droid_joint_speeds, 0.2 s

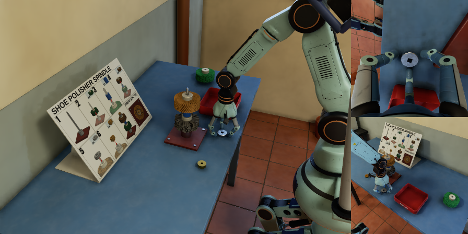R joints 1 10 125 1 33 6, 356 -8 17, 0 0 -100, 99 -13 0, 53, tips 0 -35 147, 30 18 147, -29 16 146. Torso joints 155. Camera 56 994 815, 37 -73 -58, -89 -46 0

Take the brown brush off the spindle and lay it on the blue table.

[0.00, 0.00, 0.00, 0.00, 0.00, 0.00, 0.62, 0.000, 0.000, 0.000, -0.006, -0.003, -0.004, 0.000, 0.000, 0.000, 0.000]
